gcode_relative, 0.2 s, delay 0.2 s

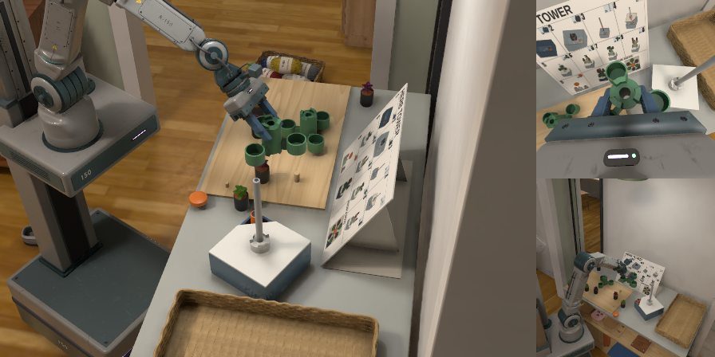R 615 167 278, 65 11 -75, 16 -99 -1, 46. Camera 1448 -886 1399, -45 56 -69, 80 60 -3

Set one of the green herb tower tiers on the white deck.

G91 G1 X14.4 Y-34.7 Z27.4 A-0.3 B0.4 C0.4 S36.4
